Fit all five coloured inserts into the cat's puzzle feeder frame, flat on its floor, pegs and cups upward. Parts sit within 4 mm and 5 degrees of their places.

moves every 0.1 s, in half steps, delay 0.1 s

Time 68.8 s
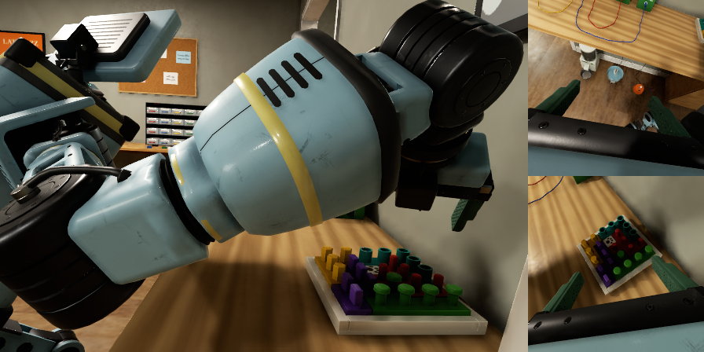C509 R542527349523571567594500467110e462526311 L377505514572569506508500400110e290516545

hold
hold
hold
hold
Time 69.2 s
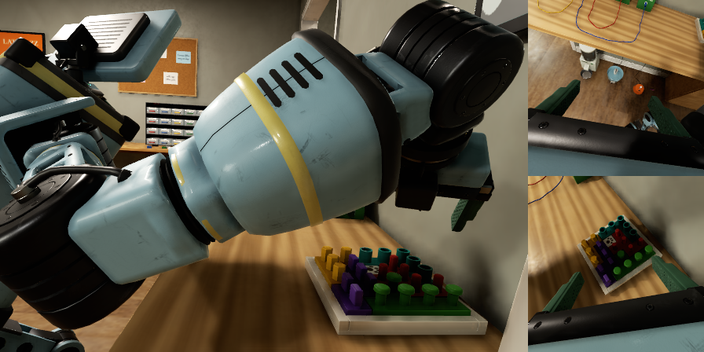C509 R542527349523571567595500467110e462526311 L377504514572569506508500400110e290516545

hold
hold
hold
hold
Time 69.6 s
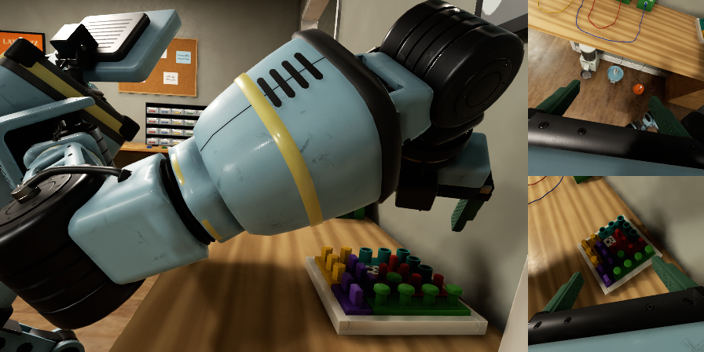C509 R542527349523571567595500467110e462526311 L377504514572569506508500400110e290516545

done
